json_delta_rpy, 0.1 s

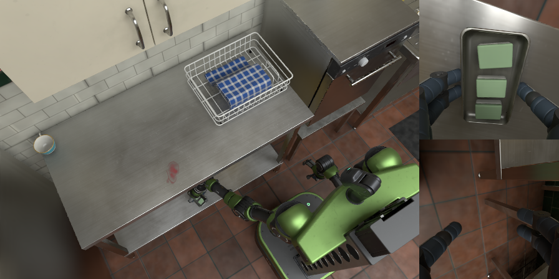R 312 -223 382, 50 0 -87, 87 0 50, 70, tips 0 -44 145, 12 43 147, -12 43 147. L 556 425 229, 5 1 -100, -20 98 0, 65, tips 0 42 145, 12 -40 146, -12 -40 146. Camera 12 596 2360, 36 -19 -91, -51 -86 -3

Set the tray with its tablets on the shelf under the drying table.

{"right": {"grip": 0.56}, "left": {"position": {"x": -0.3, "y": 1.0, "z": -1.0}, "grip": 0.40}}
